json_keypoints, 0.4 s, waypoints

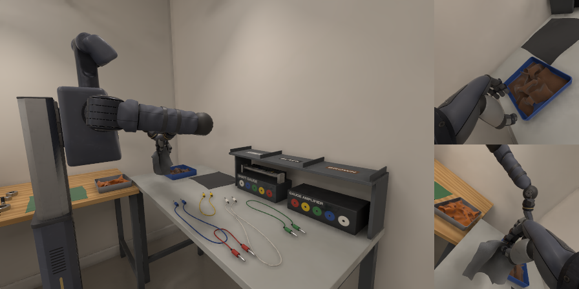R 390 210 215, -1 34 -94, -2 94 34, 0, tips 15 43 122, 21 56 125, 4 55 124, -13 51 122, -28 53 109. L 505 442 153, 0 0 -100, -99 16 0, 50, tips 15 -14 125, 21 -79 125, 4 -79 125, -12 -80 122, -28 -82 109. Base. Camera -33 -955 432, 58 80 -15, 81 -59 -2
{"right": {"points": [390.8, 169.3, 328.0, 389.9, 200.5, 211.8, 389.6, 219.3, 218.5], "thumb": [14.8, 42.7, 121.7], "index": [20.5, 55.9, 125.1], "middle": [4.2, 55.1, 124.4], "ring": [-12.5, 50.7, 122.1], "little": [-27.6, 53.1, 109.1]}, "left": {"points": [505.2, 442.1, 273.5, 470.9, 447.5, 153.4, 539.9, 436.4, 153.5], "thumb": [14.7, -14.4, 124.5], "index": [20.9, -79.1, 125.2], "middle": [4.1, -79.4, 125.0], "ring": [-12.4, -79.6, 121.5], "little": [-27.9, -81.8, 108.8]}, "base": [0.0, 0.0, 0.000]}

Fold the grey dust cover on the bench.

{"right": {"points": [391.3, 159.2, 300.2, 390.3, 200.1, 186.9, 389.9, 218.3, 195.3], "thumb": [17.6, 55.4, 116.7], "index": [19.9, 45.0, 120.9], "middle": [4.5, 50.7, 122.5], "ring": [-12.5, 50.6, 122.0], "little": [-27.5, 53.1, 109.1]}, "left": {"points": [505.3, 442.0, 273.4, 470.9, 447.4, 153.4, 539.9, 436.3, 153.5], "thumb": [14.8, -14.2, 124.5], "ring": [-12.4, -79.8, 121.5], "little": [-27.8, -82.0, 108.8]}, "base": [0.2, 0.0, 0.000]}
